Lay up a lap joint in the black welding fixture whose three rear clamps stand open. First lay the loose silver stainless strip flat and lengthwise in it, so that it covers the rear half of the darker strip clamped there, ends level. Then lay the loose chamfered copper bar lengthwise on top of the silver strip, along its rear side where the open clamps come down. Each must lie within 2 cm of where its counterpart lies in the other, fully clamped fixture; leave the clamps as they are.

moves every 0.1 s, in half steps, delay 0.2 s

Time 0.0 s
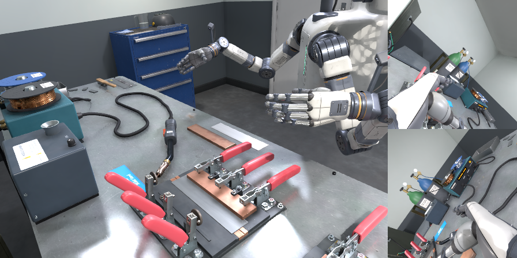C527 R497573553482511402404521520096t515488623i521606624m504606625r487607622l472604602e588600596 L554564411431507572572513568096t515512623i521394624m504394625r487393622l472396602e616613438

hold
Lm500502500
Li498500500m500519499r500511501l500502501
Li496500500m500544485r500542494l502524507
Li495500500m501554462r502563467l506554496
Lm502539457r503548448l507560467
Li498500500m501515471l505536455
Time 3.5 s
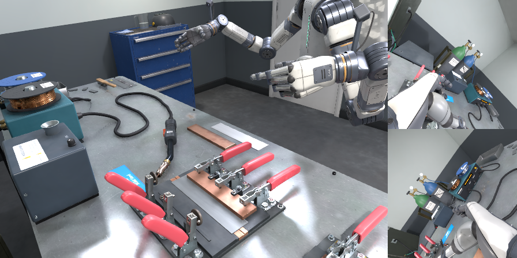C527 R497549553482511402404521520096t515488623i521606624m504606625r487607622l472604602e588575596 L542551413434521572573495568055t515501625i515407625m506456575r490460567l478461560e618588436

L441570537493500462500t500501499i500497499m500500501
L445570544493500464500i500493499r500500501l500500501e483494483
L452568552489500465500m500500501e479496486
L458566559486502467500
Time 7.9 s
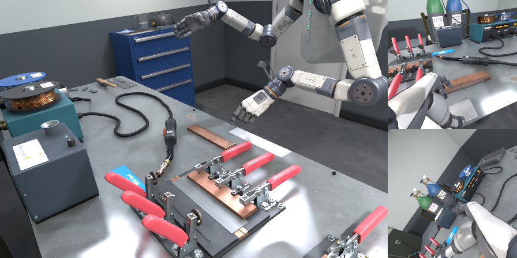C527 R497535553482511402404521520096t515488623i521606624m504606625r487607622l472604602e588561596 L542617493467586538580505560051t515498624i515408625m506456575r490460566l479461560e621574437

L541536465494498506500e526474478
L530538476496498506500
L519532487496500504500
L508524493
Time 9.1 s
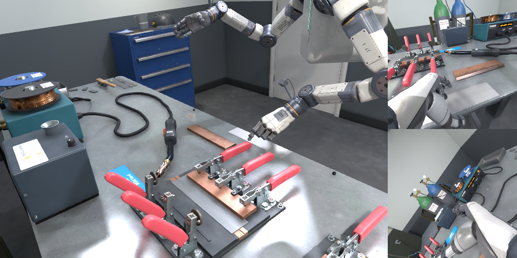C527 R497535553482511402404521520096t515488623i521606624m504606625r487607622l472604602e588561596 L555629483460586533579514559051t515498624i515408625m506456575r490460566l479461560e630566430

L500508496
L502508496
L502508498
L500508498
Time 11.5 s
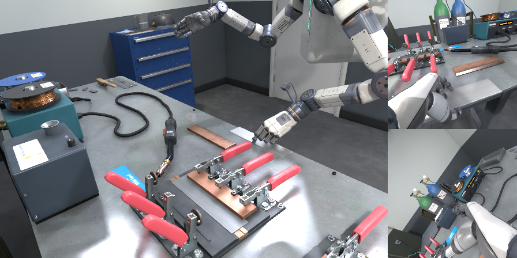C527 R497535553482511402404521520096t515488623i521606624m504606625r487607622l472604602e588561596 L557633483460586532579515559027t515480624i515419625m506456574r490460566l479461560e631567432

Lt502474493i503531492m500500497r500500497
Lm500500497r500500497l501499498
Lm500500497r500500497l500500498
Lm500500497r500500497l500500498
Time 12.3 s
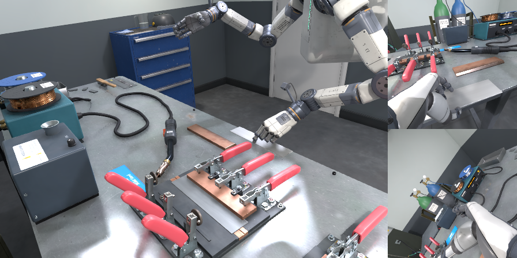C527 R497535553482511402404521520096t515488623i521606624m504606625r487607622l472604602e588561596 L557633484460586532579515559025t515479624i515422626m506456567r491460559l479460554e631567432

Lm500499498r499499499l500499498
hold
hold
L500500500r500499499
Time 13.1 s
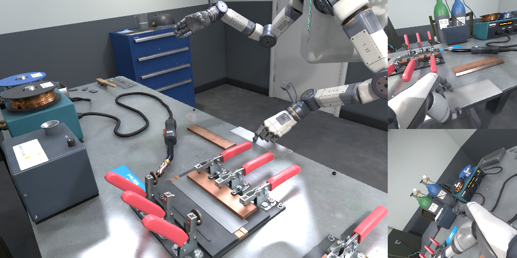C527 R497535553482511402404521520096t515488623i521606624m504606625r487607622l472604602e588561596 L557633484460586532579515559026t515479624i515422626m506455563r490458556l478459551e631567432

L493466492
L493450488
L491438481
L479430459
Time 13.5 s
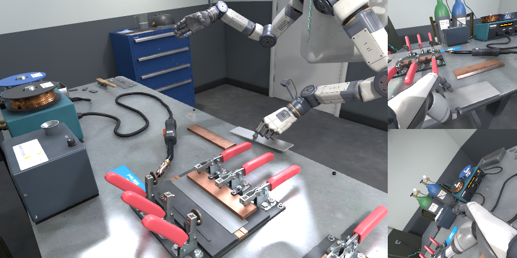C527 R497535553482511402404521520096t515488623i521606624m504606625r487607622l472604602e588561596 L556628482460586532579514559026t516480624i514423626m506455563r490458556l478459551e632565430

L470434442t500474493r500499499e473456436
L460456425e461448429
L454478415e457444433
L451490411e455440439
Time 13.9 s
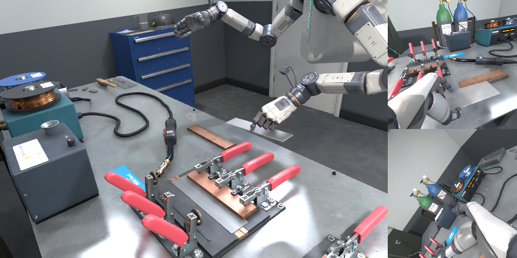C527 R497535553482511402404521520096t515488623i521606624m504606625r487607622l472604602e588561596 L552615474460586532579514560026t516480624i514423626m506455563r490458556l478459551e629558420

L453496411e458440449
L460502421t499516505i498484505m500501512r500503510l501502509e465450464
L502500504500500500500e502502502
Lr500501508
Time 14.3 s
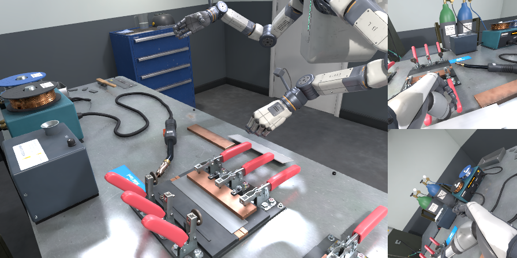C527 R497535553482511402404521520096t515488623i521606624m504606625r487607622l472604602e588561596 L542611454460586533579514559000t516459619i518448620m506455563r490457556l478459551e620545406

Lr500500502l500500502
Lr500500501
hold
hold
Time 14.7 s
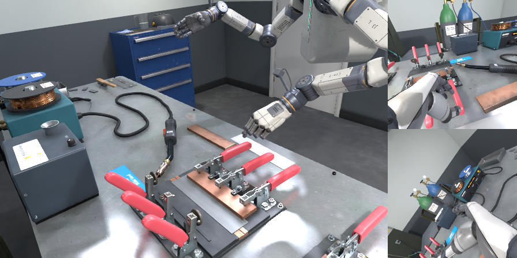C527 R497535553482511402404520520096t515488623i521606624m504606625r487607622l472604602e588561596 L542611455460586533579514559019t515477625i515430625m506456574r490460566l479461559e620545406

L510500503500500498500t501512500i500488500
L525502506502502496500t501524500i500476500
L543506509506504494500t500523500i500477500
L557506514507506491500t500514499
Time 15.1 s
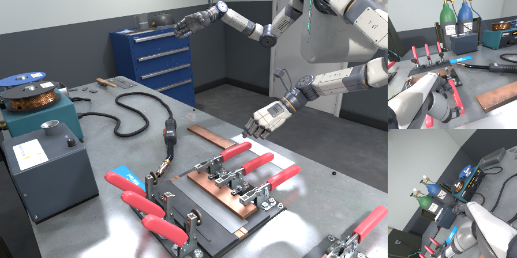C527 R497535553482511402404521520096t515488623i521606624m504606625r487607622l472604602e588561596 L543611455460586533579514559024t515480625i515426626m506456575r490460566l479461560e620545406

L565510517507506491500e522476496
L566516521507506489500e522482500
L546534525505504492500e523512514
L516554529e520548533
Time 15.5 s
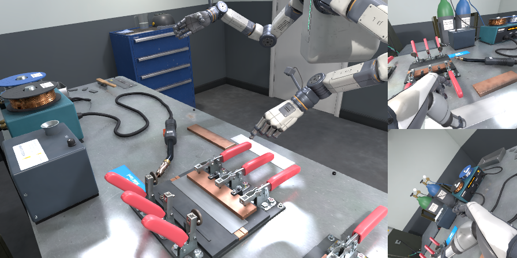C527 R497535553482511402404521520096t515488623i521606624m504606625r487607622l472604602e588562596 L555613458467586538582507557058t515502625i515404626m506456575r490460566l479461560e625540406

L496558528
L488550523
L487536515
L491522511
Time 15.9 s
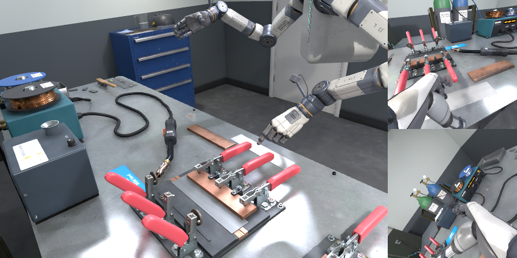C527 R497535553482511402404521520096t515488623i521606624m504606625r487607622l472604602e588561596 L560623464470587540583503555058t515503624i515404626m506456575r490460566l479461560e629547411

L496510506
hold
hold
hold
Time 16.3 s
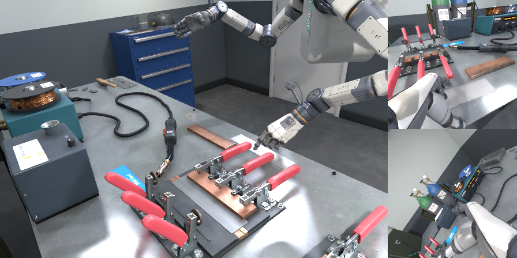C527 R497535553482511402404521520096t515488623i521606624m504606625r487607622l472604602e588561596 L558629467471587541583502555058t515503624i515404626m506456575r490460566l479461560e629553415

L498502500
L496506500
L494506500
L494506500
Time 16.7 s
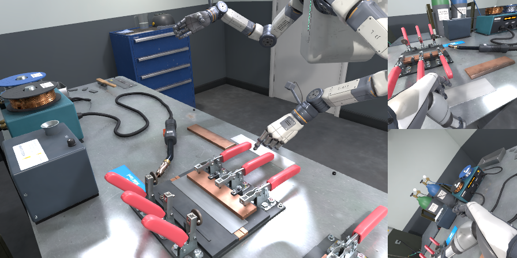C527 R497535553482511402404521520096t515488623i521606624m504606625r487607622l472604602e588561596 L558629467471587540583502555058t515503624i515404626m506456575r490460566l479461560e629553415

L494506500
L496506500
L496506500
L498508500
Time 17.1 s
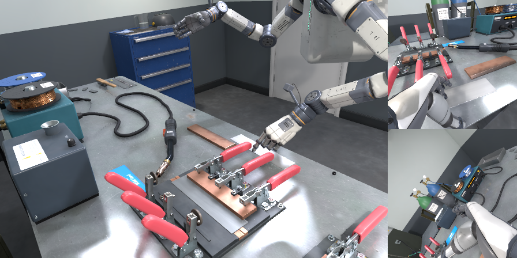C527 R497535553482511402404521520096t515488623i521606624m504606625r487607622l472604602e588561596 L557630467471587541583502555058t515503624i515404626m506456575r490460566l479461560e628555416

L500510500
L500510500
L500508500
L500500500
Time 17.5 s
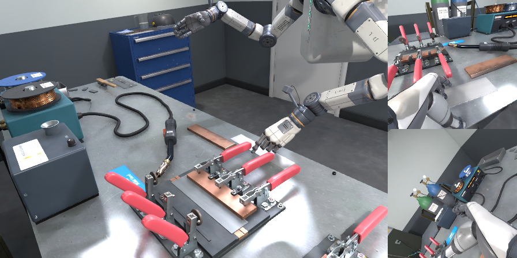C527 R497535553482511402404521520096t515488623i521606624m504606625r487607622l472604602e588561596 L556632467471587540583502555058t515503624i515404626m506456575r490460566l479461560e628556417

hold
hold
hold
hold
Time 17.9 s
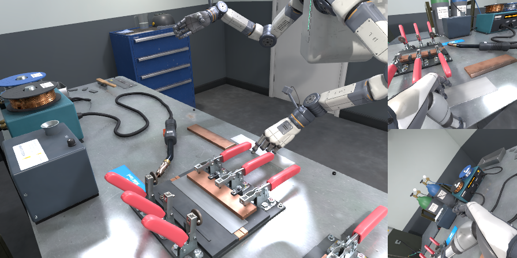C527 R497535553482511402404521520096t515488623i521606624m504606625r487607622l472604602e588561596 L556632467471587541583502555059t516503624i515404626m506456575r490460566l479461560e628556417

hold
Lt499498500
L500500500500500498500t499488500i500511500
L500500500502500498500
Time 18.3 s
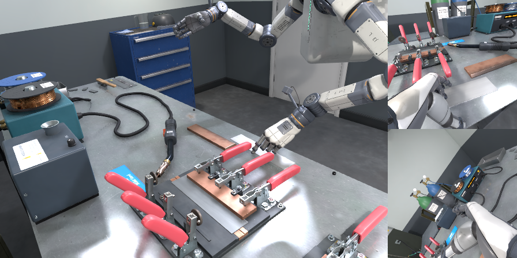C527 R497535553482511402404521520096t515488623i521606624m504606625r487607622l472604602e588561596 L556632467471587541583502555059t516503624i515404626m506456575r490460566l479461560e628556417

L500500500504500498500t500488500i500498500
L500500500502500496500t500489500i500492500
Lt500489500
Lt500490500
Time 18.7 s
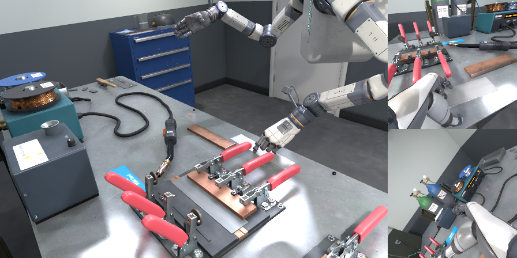C527 R497535553482511402404521520096t515488623i521606624m504606625r487607622l472604602e588561596 L556632467472586542583500555043t515491624i515411626m506456575r490460566l479461560e628556417

L500500500t500491500i500499500
Lt500502500i500502500m500500499
Lt500498499i500509501m500500498r500500498l500500499
Lt500491498i500516501m500500497r500500497l500500497
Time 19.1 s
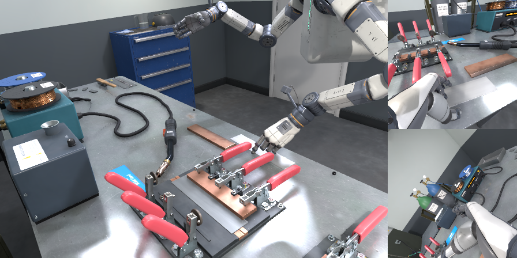C527 R497535553482511402404521520096t515488623i521606624m504606625r487607622l472604602e588561596 L556632467473587542583499555034t515479625i515403626m506456575r490460566l479461560e627555416

Lt500492499i500511501m500500497r500500497
Lt501494499i500509500m500500497r500500497l501500497
Lt501496499i500507499m500500497r500500497
Lt500496499i500507500m500500497r500500497l500499498
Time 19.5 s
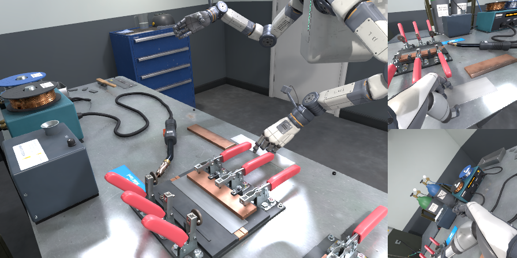C527 R497535553482511402404521520096t515488623i521606624m504606625r487607622l472604602e588561596 L556632467473587541583500555022t515472623i516415627m506456572r490460563l479461557e627555416

Lt500496499i500506500m500500497r500500497l500500498
Lt500495499i500507500m500500497r500499498l500500498
Lt500494498i500508499m500500497r500499498l500499498
Lm500500497l500499498
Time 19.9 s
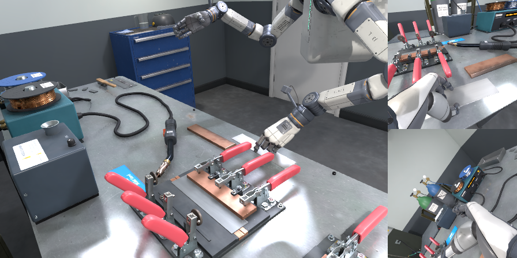C527 R497535553482511402404521520096t515488623i521606624m504606625r487607622l472604602e588561596 L556632467473587541583500555018t516470623i516418627m506456568r490460560l479460554e627555416

hold
Lt500505501i500501500m500500501r500500501l501501501
L498502500t499517503i499497500m500500506r500500504l500500503
L496502496500500502500t499523503i499494499m500499508r500501504l500501503
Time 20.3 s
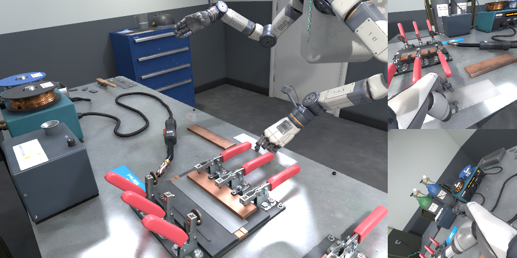C527 R497535553482511402404521520096t515488623i521606624m504606625r487607622l472604602e588561596 L556632467473587542583500555010t516465621i516423626m506456564r491459558l479459552e627555416

L493504492498500504500t499521502i499493499m500500506r499500507l500501506
L494504494496500504500t498516501m500500505
L494502496t499506500r500500502
L496502498r500500501
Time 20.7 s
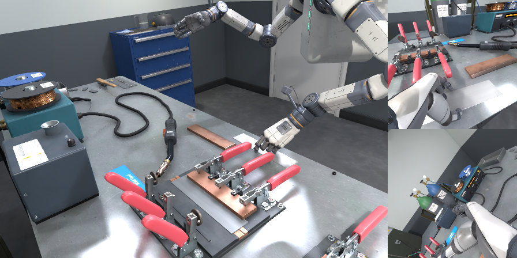C527 R497535553482511402404521520096t515488623i521606624m504606625r487607622l472604602e588561596 L556632467472587541583501555034t516486624i515419625m506456572r490460563l479461556e628556417

hold
Lt498501500
Lt498500500
Lt498494500i500507500
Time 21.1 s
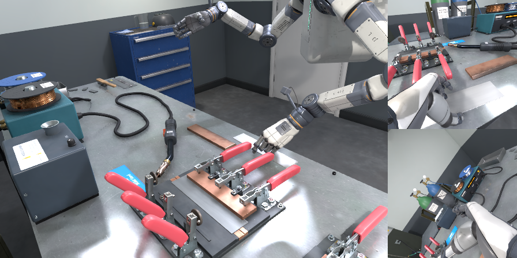C527 R497535553482511402404521520096t515488623i521606624m504606625r487607622l472604602e588561596 L555632466471587541583502555040t516491624i515416625m506456575r490460566l479461559e627556417

Lt499488500i500513500
Lt499488500i500512500
Lt499489500i500504500
Lt498491500i500504500
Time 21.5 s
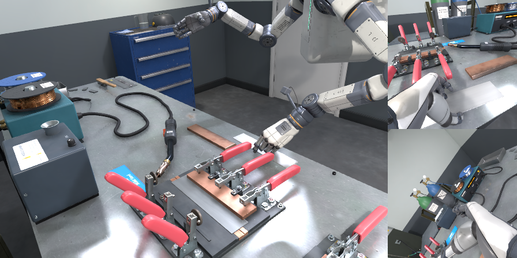C527 R497535553482511402404521520096t515488623i521606624m504606625r487607622l472604602e588561596 L555632466471587541583502555034t516488624i515423625m506456575r490460566l479461560e627556417

Lt499499500
Lt499493498i501509498m500500497r500500498l500500498
Lt500487497i502514497r500500497l501500497
Lt500485497i502515497m500500497r500500497
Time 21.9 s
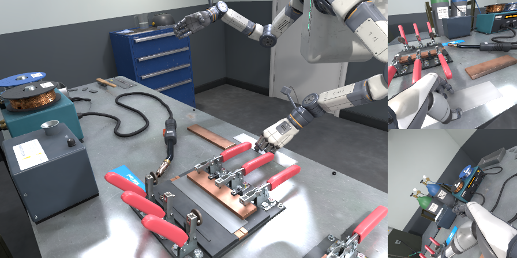C527 R497535553482511402404521520096t515488623i521606624m504606625r487607622l472604602e588561596 L555632466471587541583502555024t516481625i515429625m506456575r490460566l479461560e627556417

Lm500500497r500500497l501499497
Lm500500497r500500497
Lm500500497r500500497l500500498
Lm500500497r500500497l500500498
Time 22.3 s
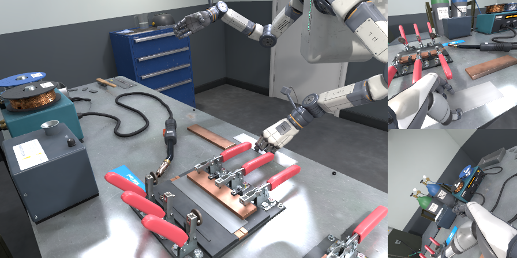C527 R497535553482511402404521520096t515488623i521606624m504606625r487607622l472604602e588561596 L555632466471587540583503555025t517483625i516431625m507456570r490460563l479461556e627556417

hold
Lm500500497r500499497l500499498
hold
Lm500500497l500499498
